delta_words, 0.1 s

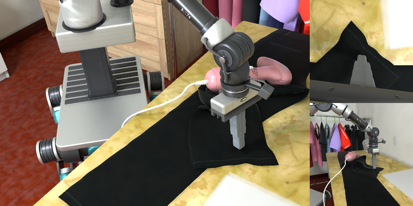R 153 726 689, 7 99 -9, -81 1 -59, 0. Camera 762, -6 63 77, 100 10 0

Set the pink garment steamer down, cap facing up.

R right 5 down 3 near 2 ccw 1
